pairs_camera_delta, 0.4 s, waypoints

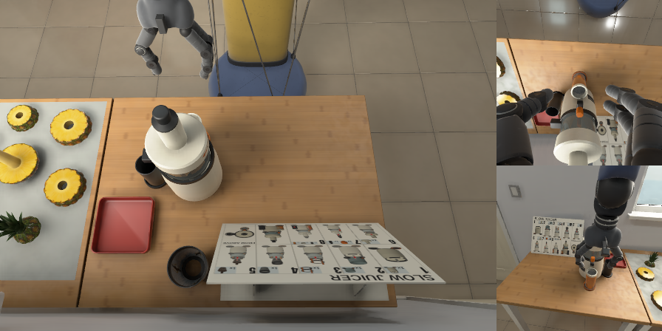R -161 -233 737, 3 53 84, 100 0 -4, 92, tips 0 -58 176, 15 56 178, -15 57 178. Base. Camera 855, -2 -35 -94

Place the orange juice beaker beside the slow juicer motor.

position x=+0 y=-8 z=-5 rotation rx=+0.6 ry=-0.1 rz=+0.0 grip=+4 thumb thumb_x=+0 thumb_y=-2 thumb_z=+0 index index_x=+0 index_y=+2 index_z=+0 middle middle_x=+0 middle_y=+1 middle_z=+0 | base forward=+0 left=+0 turn_left=+0.0
